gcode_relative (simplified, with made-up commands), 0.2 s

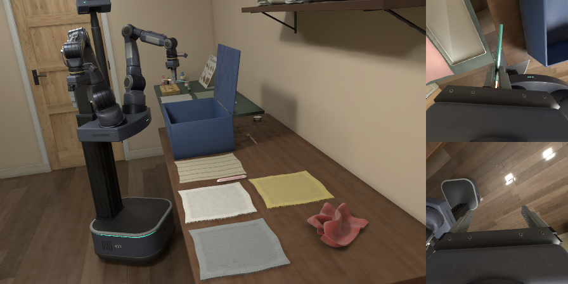R 181 -566 366, 0 0 -100, 0 -100 0, 110. L 311 268 301, 0 0 -100, 1 -100 0, 9. Base. Camera 1169 -2016 711, -25 91 -33, 97 24 -8

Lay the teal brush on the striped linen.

T1 G91 G1 X0.2 Y0.4 Z0.2
T2 G91 G1 X0.2 Y0.8 Z0.5 A0.0 B0.0 C0.0 S6.4
M100 (base) 1.3 -49.4 3.7
